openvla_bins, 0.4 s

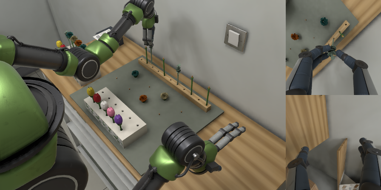R 242 155 775, 77 -7 64, 27 -87 -41, 126, tips 0 -75 146, 12 74 147, -12 74 147. L 36 -251 1257, 8 70 71, 28 -70 66, 14, tips 0 15 145, 12 -15 146, -12 -18 146. Base. Camera 909, -8 -71 -70

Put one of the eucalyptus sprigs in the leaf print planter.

128 128 128 128 128 128 255 128 128 128 128 128 128 128 128 128 72 155 89 128 128 128 0 128 126 127 128 130 128 128 129 127 128 128 128
